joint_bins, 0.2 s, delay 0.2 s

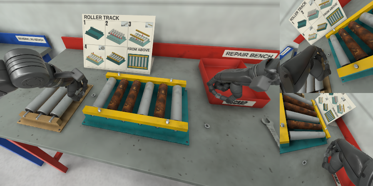R joints 89 54 -65 109 82 -71 11, 523 -177 107, 1 1 -100, 74 67 1, 4, tips 17 33 106, 18 60 108, 7 45 63, -10 43 56, -22 42 51. L joints 119 78 -101 127 67 -73 58, 461 320 95, 0 0 -100, -100 -9 0, 5, tips 18 -32 107, 19 -59 108, 6 -45 62, -10 -43 56, -22 -42 50. Torso joints 180. Base. Camera 162 18 455, 69 16 -71, 20 -98 -3

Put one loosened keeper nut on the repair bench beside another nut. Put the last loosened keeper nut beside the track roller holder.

120 140 128 139 119 133 140 0 128 128 128 128 128 128 128 128 128 128 128 128 128 128 128 121 131 126 122 128 140 115 0 128 128 128 128 128 128 128 128 128 128 128 128 128 128 128 128 128 128 128
